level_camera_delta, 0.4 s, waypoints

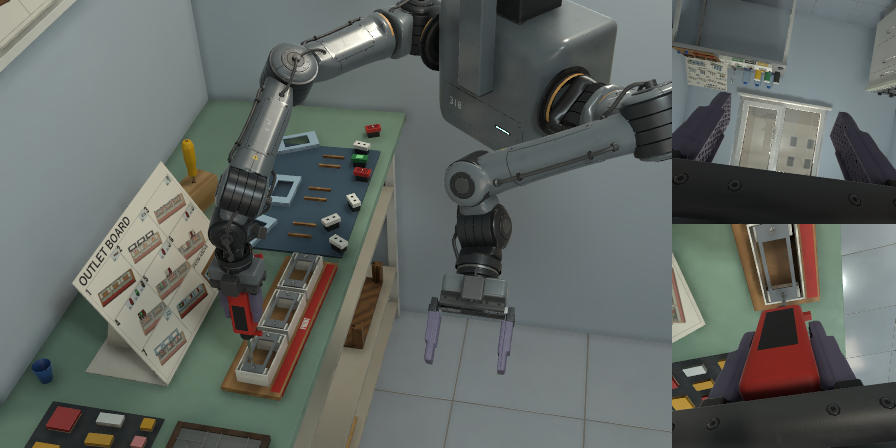R -259 1194 1255, -1 100 -1, 96 1 -27, 46. L 122 983 909, -22 50 -84, 97 0 -25, 94. Base. Camera 1403, -4 62 78, 100 7 0

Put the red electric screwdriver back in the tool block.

R500494500500489499491 L500500500 B500500500
